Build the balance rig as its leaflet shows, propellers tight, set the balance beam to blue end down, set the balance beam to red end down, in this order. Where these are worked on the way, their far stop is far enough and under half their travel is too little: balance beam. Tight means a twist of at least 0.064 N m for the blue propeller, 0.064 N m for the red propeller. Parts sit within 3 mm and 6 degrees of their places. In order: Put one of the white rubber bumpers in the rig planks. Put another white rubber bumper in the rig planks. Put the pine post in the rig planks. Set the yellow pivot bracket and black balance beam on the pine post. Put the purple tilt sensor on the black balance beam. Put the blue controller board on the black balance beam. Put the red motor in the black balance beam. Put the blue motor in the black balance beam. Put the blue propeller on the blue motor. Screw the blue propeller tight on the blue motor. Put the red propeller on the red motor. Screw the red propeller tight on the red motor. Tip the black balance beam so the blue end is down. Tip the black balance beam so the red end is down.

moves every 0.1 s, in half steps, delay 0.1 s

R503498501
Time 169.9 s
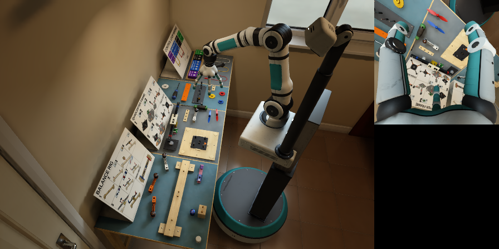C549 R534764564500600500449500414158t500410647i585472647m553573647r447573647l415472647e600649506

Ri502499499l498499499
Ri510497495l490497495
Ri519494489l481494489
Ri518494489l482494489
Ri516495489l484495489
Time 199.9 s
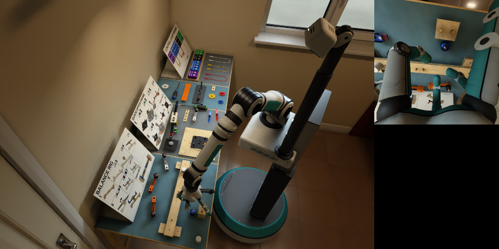C549 R510818393500600501416500446043t500470633i613463629m517524633r483524632l388464630e565683442

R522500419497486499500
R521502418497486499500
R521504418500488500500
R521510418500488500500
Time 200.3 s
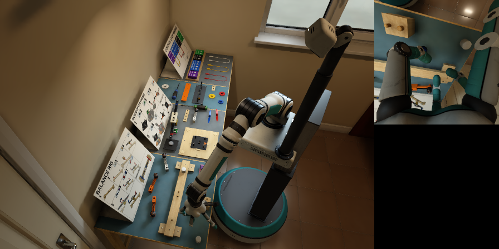C549 R514819375500600501422501438043t500470633i613463629m517524633r483524632l388464630e567690433

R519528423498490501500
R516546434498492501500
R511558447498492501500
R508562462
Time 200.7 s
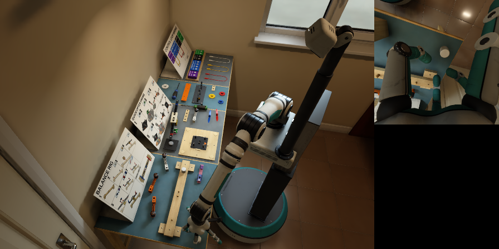C549 R517827358500600501426501432043t500470633i613463629m517524633r483524632l388464630e569702424

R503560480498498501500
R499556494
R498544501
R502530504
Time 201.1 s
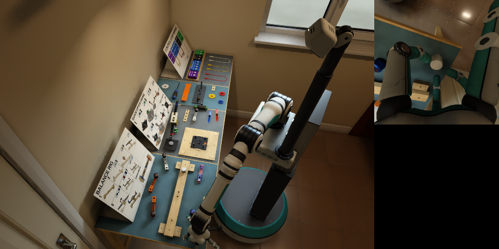C549 R518840354500600501428500431043t500470633i613463629m517524633r483524632l388464630e568715419

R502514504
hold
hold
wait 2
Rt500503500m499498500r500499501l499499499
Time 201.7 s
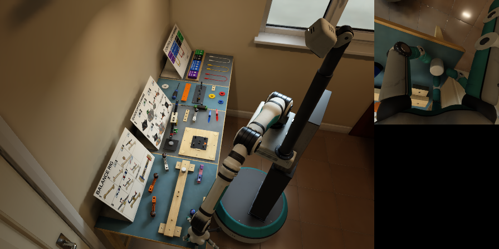C549 R518843354500600500428500431043t500470633i613463629m517524633r483524632l388464630e568718419

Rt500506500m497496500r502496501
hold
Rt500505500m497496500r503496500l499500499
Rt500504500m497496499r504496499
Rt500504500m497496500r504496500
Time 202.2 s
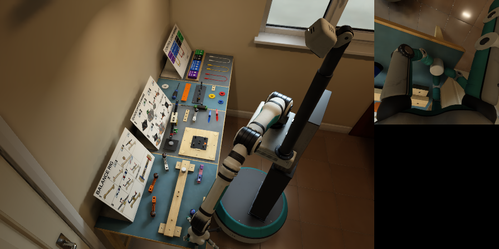C549 R518843354500600500428500431034t500476633i613463629m515520633r485520633l388463630e568718419

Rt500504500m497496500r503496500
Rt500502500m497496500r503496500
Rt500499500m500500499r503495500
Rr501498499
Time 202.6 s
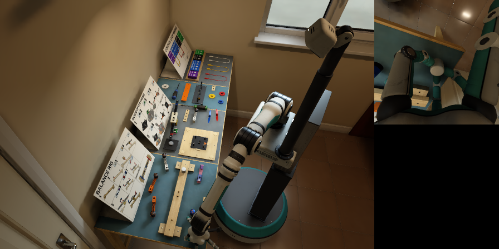C549 R518843354500600500428500431025t500479633i613463629m512517634r489516633l389464631e568718419

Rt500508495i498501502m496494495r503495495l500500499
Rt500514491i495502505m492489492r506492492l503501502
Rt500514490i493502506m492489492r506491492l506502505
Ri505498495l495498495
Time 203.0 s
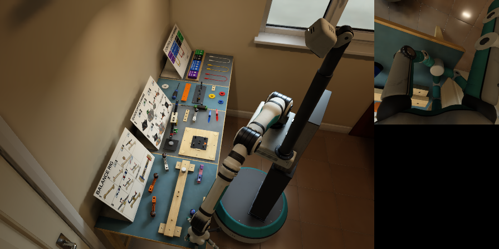C549 R518843354500600500428500431022t500480632i612464630m511516632r490514632l392465633e568718419

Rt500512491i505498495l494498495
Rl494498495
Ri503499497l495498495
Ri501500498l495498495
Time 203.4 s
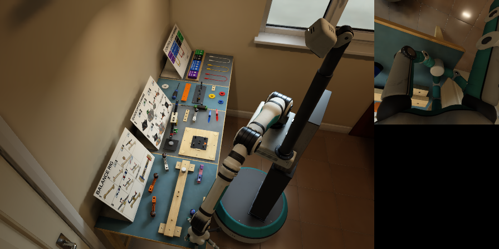C549 R518843354500600500428500431022t500481632i614463628m511516632r490514632l391464633e568718419

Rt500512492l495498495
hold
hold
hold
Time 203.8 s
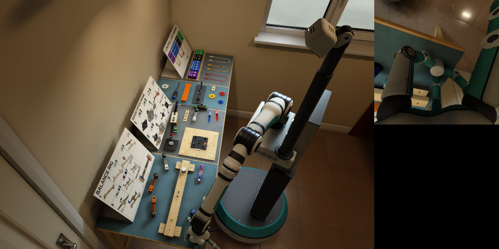C549 R518843354500600500428500431022t500481632i613463628m511516632r490514632l387463629e568718419

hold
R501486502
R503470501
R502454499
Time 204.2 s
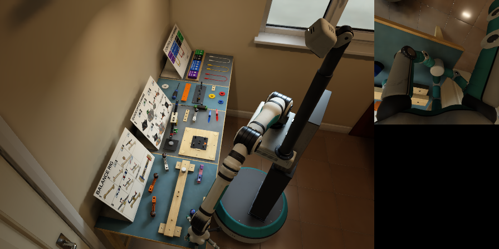C549 R518841354499600500428500431022t500481632i612464629m511516632r490514632l386462627e568718419

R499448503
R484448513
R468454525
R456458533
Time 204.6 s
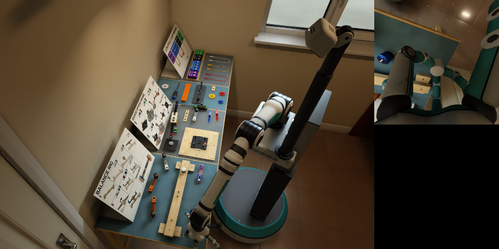C549 R515831355499600500428500431022t500481632i612464629m511516632r490514632l386462627e568710421

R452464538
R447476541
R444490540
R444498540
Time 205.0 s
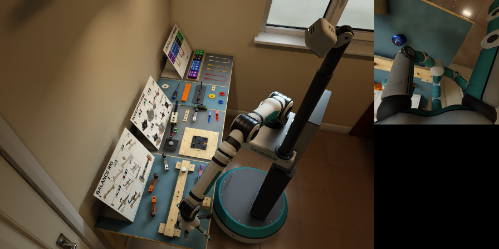C549 R504824363500600500428500431022t500481632i612464629m511516632r490514632l386462627e564706426

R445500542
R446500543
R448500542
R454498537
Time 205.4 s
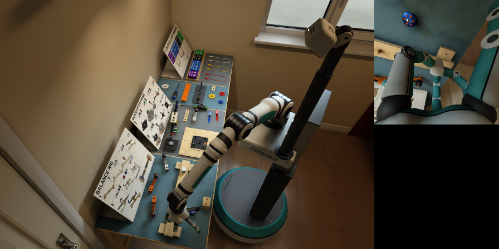C549 R491825372500600500428500431022t500481632i612464629m511516632r490514632l386462627e558709431

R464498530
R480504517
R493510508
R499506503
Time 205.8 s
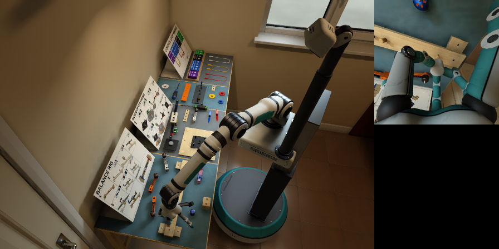C549 R484826378500600500428500431022t500481632i612464629m511516632r490514632l386462627e554713434

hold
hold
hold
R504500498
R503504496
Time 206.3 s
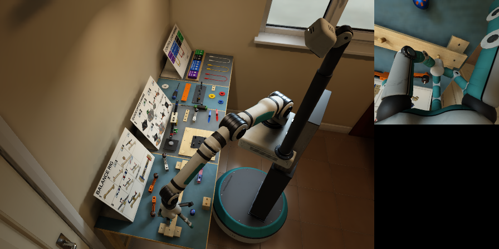C549 R484827378500600500427500431022t500481632i612464629m511516632r490514632l386462627e554714434

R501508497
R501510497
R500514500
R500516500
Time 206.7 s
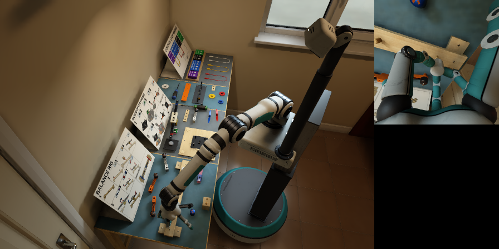C549 R484829377500600500428500431022t500481632i612464629m511516632r490514632l386462627e553716433

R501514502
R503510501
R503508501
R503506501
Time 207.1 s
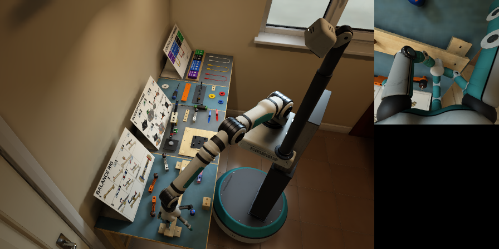C549 R483833377500600500427500431022t500481632i612464629m511516632r490514632l386462627e553719433

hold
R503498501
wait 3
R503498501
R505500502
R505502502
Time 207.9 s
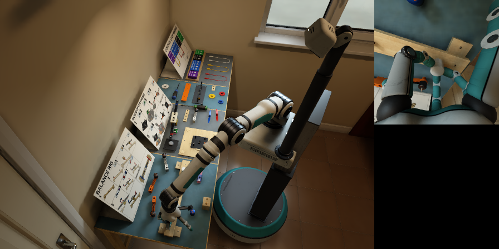C549 R483833376500600500428500431022t500481632i612464629m511516632r490514632l386462627e553720433

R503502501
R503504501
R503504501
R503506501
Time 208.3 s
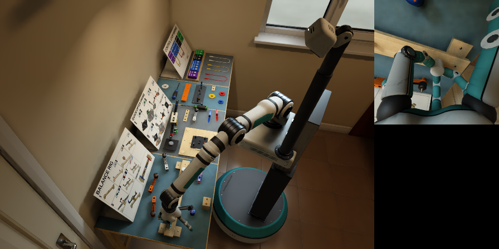C549 R484834376500600500427500431022t500481632i612464629m511516632r490514632l386462627e553721433

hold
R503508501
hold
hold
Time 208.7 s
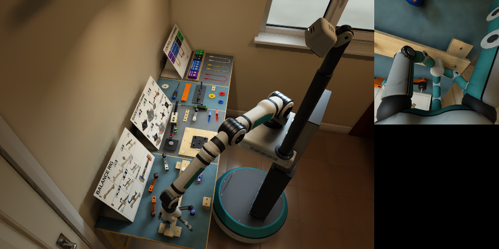C549 R484834376500600500428500431022t500481631i612464629m511516632r490514631l386462627e553721433

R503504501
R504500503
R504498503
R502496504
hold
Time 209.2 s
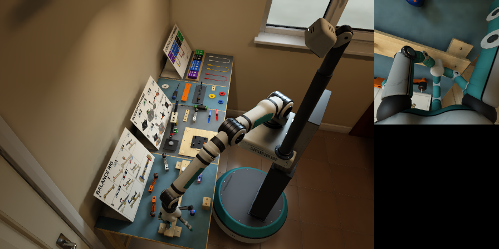C549 R484834376500600500428500431022t500481632i612464629m511516632r490514631l386462627e553720433

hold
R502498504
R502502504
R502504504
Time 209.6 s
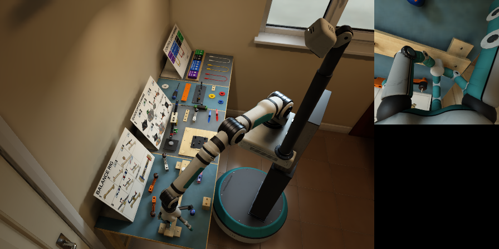C549 R483834377500600500428500431022t500481632i612464629m511516632r490514632l386462627e553720433

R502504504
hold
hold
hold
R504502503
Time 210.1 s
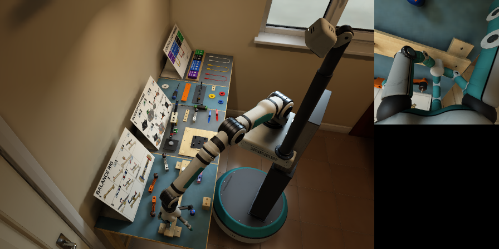C549 R483834377500600500428500431022t500481632i612464629m511516632r490514632l386462627e553720433

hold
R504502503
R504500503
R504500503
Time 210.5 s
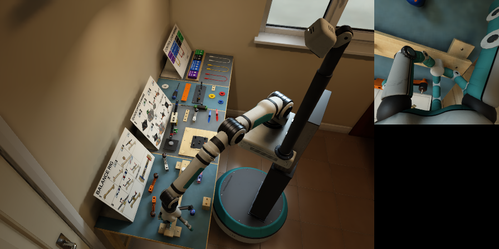C549 R484835377500600500427500431022t500481632i612464629m511516632r490514632l386462627e553720433

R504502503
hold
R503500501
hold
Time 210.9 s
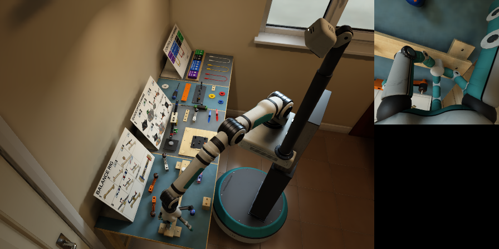C549 R484835377500600500427500431022t500481632i612464629m511516632r490514632l386462627e553721433

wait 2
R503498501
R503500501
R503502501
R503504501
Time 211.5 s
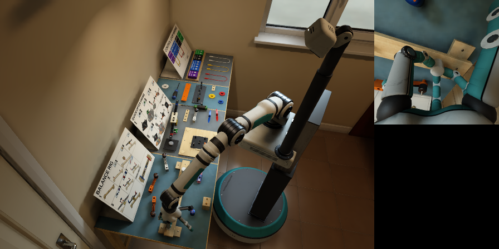C549 R484836377500600500427500431022t500481632i612464629m511516632r490514632l386462627e553721433

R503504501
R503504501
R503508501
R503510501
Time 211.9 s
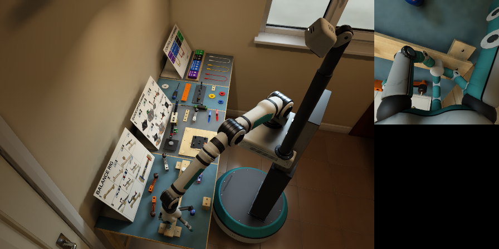C549 R484836377499600500428500431022t500481632i612464629m511516632r489514631l386462627e553722433

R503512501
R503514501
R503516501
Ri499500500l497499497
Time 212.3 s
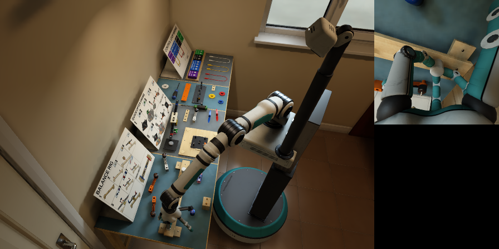C549 R484837377499600500427500431022t500480631i612464629m511516631r489514631l386462627e553723433

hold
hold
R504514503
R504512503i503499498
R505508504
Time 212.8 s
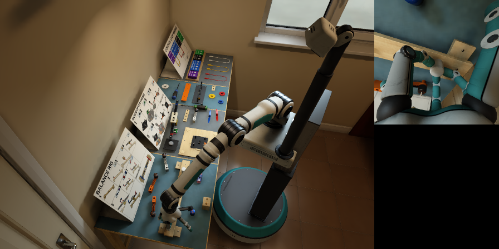C549 R484837377499600500427500431022t500480631i609465631m511516631r489514631l383462625e552723433

R505506504
R504502503
R504500503
R504498503
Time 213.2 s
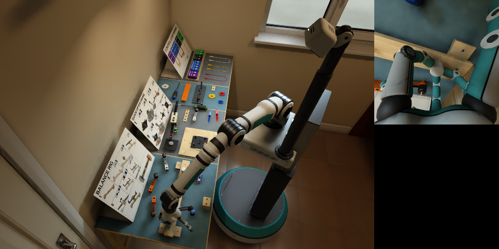C549 R484837377500600500428500431022t500480632i612463629m511516631r489514631l383462625e553722433

R504496503
R503494501
R503494501
R503494501
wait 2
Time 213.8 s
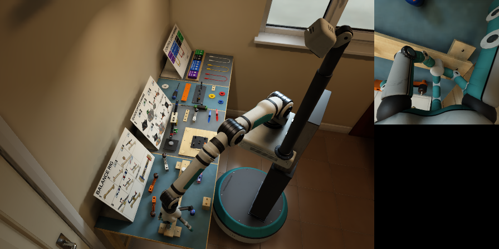C549 R484836377500600500428500431022t500481632i612463629m511516632r489514632l383462625e553722433

R503492501
R504488503
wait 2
R503492501t500509494m495491494r505493494
R503494501t500503498m498497498r502497498
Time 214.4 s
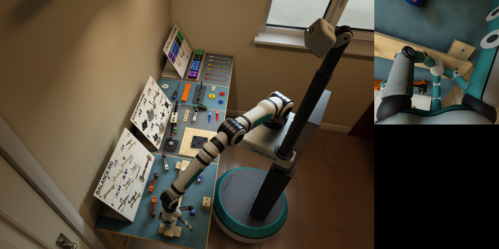C549 R484836377500600500428500431022t500481633i612463629m511517633r489514632l383462625e553721433

Rt500499500m500501500r500501500
hold
Rt500499499m500500499r499501499
Rm501500499
Rt500498499m502502499r498502499
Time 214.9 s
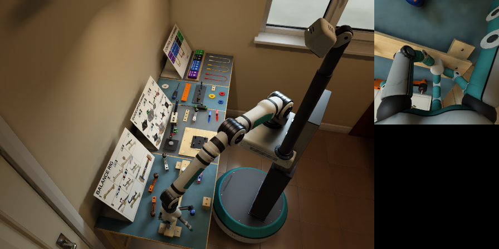C549 R484835377500600500428500431026t500479633i612463629m512518633r488516632l383462625e553721433

Rt500494499m505505499r496506500l501501501
R505500502t500491500i501500500m505506500r495507501l503501503
Rt500494500i500500501m504504500l503501503
Ri500500501
hold
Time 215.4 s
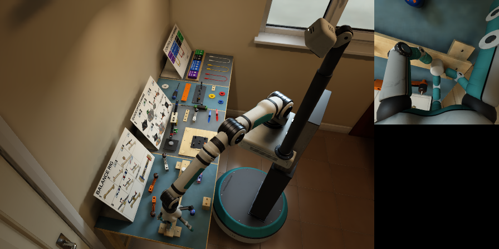C549 R484836377500600500428500431041t500471633i613463628m517523632r484522633l387463629e553721433

hold
R502484504
R502466504
R504448503
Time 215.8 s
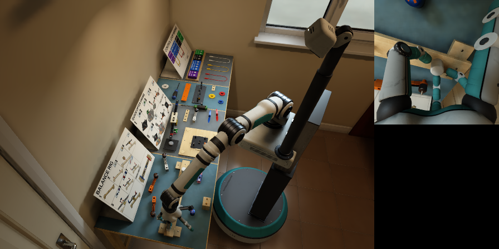C549 R484835377500600500428500431043t500471632i613463629m517524632r483523633l389464630e553720433

R509438504500502500500
R531444516500516500500
R557454529500530500500
R572460535500534500500
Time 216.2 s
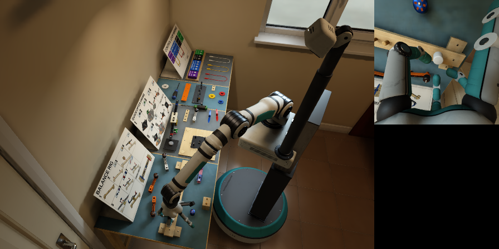C549 R487823379499600500424500435043t500471632i612463630m517524632r483523633l389464630e555708435

R571464533499534498500
R565472530501534497500
R559480528502534499500
R555488528502536499500
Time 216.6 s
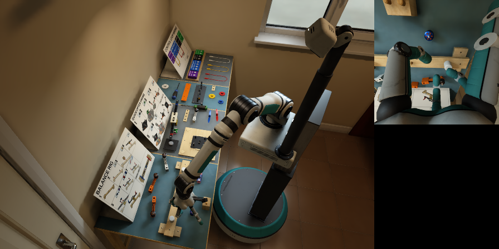C549 R502816386500600500410500457043t500471632i612463630m517524632r483523633l389464630e563689438

R553492529500536500500
R555494528500534500500
R557492529499534498500
R556492530499534498500
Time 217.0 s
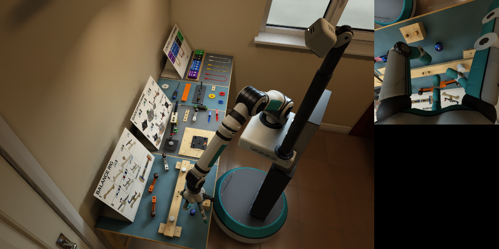C549 R514814392499600500401499483043t500471632i612463630m517524632r483523633l389464630e568680441

R553492529502534499500
R548500525502530499500
R540508520500524500500
R529514517500516500500
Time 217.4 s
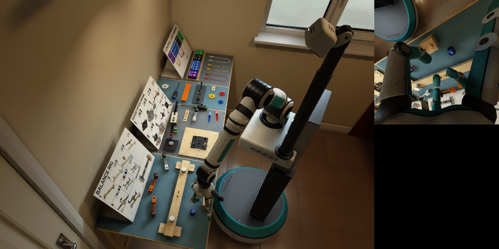C549 R525813397500600500400500509043t500471632i612463630m517524632r483523633l389464630e574673444

R522516513500510500500
R513510507500506500500
hold
hold
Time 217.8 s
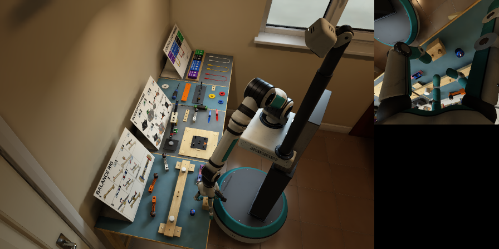C549 R530816400500600500402499518043t500471632i612463630m517524632r483523633l389464630e575673443

hold
hold
hold
R499498503
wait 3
R503504501t500497500m501502500r498503499
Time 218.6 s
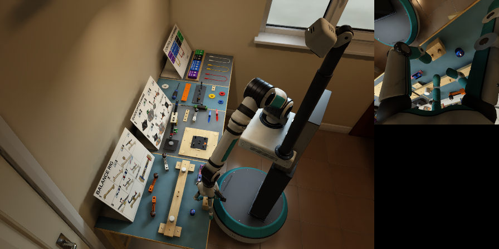C549 R529816400500600500402500518043t500471632i612463630m517524632r483523633l389464630e575673444

R504512500t500494505m504505505r496506504
R503520501t500491508m505508508r494508508
R501526502t500491509m504506508r494508509
R503530501t500494506m504505506
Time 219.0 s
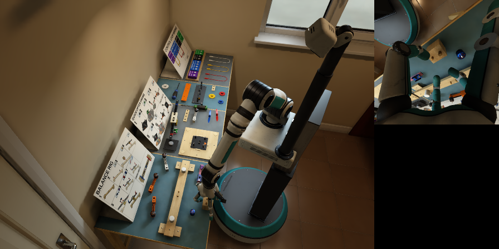C549 R530820400500600500402500518057t500463638i612463630m521530638r478530639l389464630e574674442

R503534501
R502536499m501501502r500500501
R501538502
R501532502
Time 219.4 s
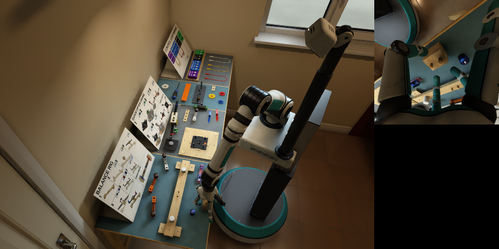C549 R530828400500600501402500518066t500459643i612463630m524533643r476533642l389464630e571679439

R501524502
R502516504
R502510504
R502506504
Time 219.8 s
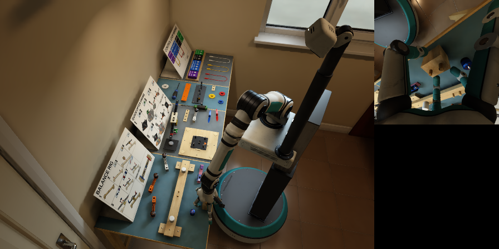C549 R530833400500600500402500518066t500459643i612463630m524533643r476533643l389464630e568683437

hold
hold
hold
Rt500508505i505499495m496494502r504494502l495499495
Rt500510504
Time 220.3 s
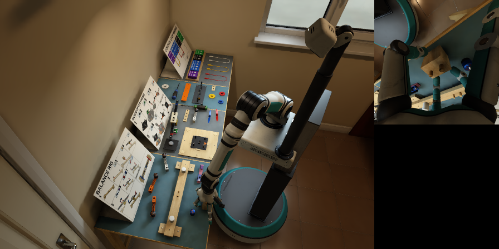C549 R530834400500600500402500518066t500459643i613463630m524533643r476533643l389464630e568684437

Rt500512502m496494502r504494502l495499495
Rt500513501i502499498m496494502r504494502l495498495
Rt500514500m496494502r504494502
Rt500514499m495493500r505494501
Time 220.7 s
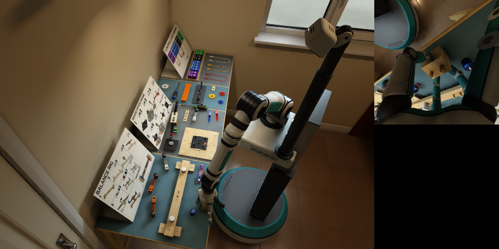C549 R530834400500600500402500518046t500473648i617462625m519526646r481526646l384462626e568684437

R501498502t500514499m494492499r505493500l501500500
Rt500514499m494490498r505491499
Rt500515497r505490498l503501503
Rt500518494l503501502
